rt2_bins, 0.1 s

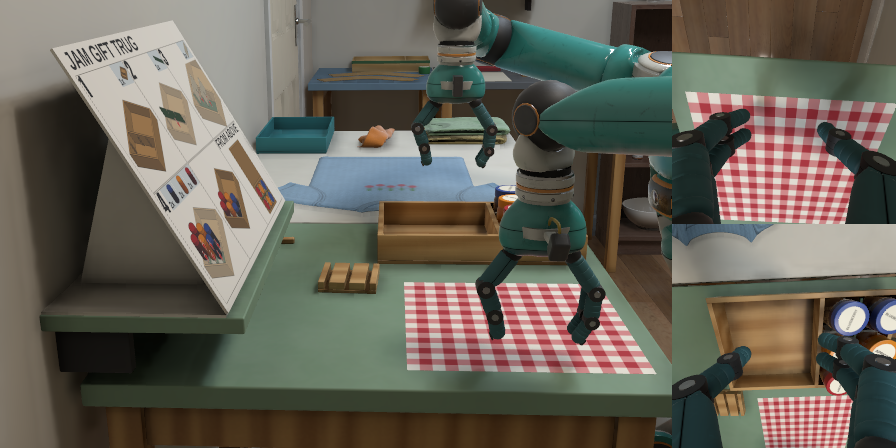R 452 -130 136, 0 0 -100, -100 -1 0, 69, tips 0 -43 146, 12 43 147, -12 42 147. L 390 327 45, -1 0 -100, 100 0 -1, 70, tips 0 44 146, 12 -43 146, -12 -43 147. Base. Camera 554 1190 427, 6 -95 -29, -100 -6 -1

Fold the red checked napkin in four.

0 129 141 124 128 128 128 115 128 128 128 128 128 128 128 128 128 128 128 128 128 128 128 113 128 128 128 128 128 128 128 128 128 128 128 128
